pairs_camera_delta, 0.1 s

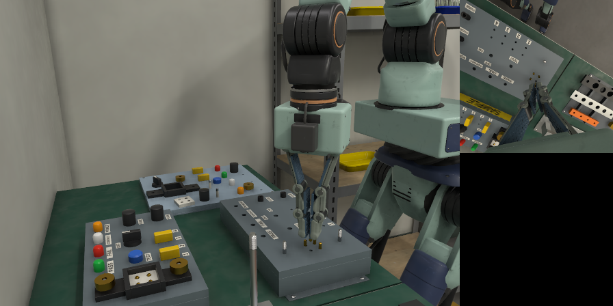R 122 108 581, 4 96 28, 89 10 -44, 4. Base. Camera 348, -3 -96 -28

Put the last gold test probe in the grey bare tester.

position x=+0 y=+9 z=+2 rotation rx=-0.2 ry=-0.3 rz=-0.1 grip=-4 | base forward=+0 left=+0 turn_left=+0.0
